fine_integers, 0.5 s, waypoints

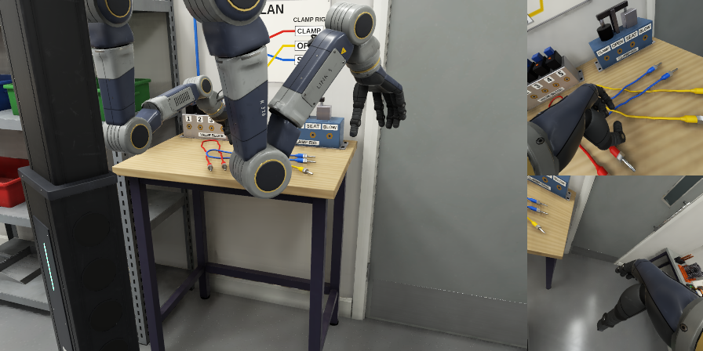R 418 -267 1070, 0 0 -100, 100 0 0, 96, tips 15 -12 123, 21 106 124, 4 106 125, -13 107 122, -28 104 102. L 517 270 911, 11 -28 -95, -93 -38 0, 14, tips 17 -26 107, 17 -67 108, 6 -44 75, -10 -40 67, -21 -39 59. Base. Camera -349 -740 1276, 65 68 -34, 72 -70 -1
41821,-26726,107041,-22205,-22207,38,9600,1497,-1195,12309,2111,10563,12425,396,10617,12531,-1254,10667,12163,-2815,10435,10223,51653,27022,91079,24409,-16430,3806,1424,1728,-2614,10698,1719,-6715,10785,622,-4361,7451,-969,-4012,6651,-2089,-3926,5938,0,0,0

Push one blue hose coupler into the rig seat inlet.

41743,-26743,107058,-22210,-22213,37,9600,1493,-1193,12310,2112,10562,12425,393,10616,12531,-1256,10666,12164,-2816,10434,10224,51556,27082,91096,24408,-16429,3817,1429,1732,-2601,10701,1766,-6710,10764,617,-4357,7426,-979,-4058,6608,-2134,-3949,5983,11294,-3259,-268
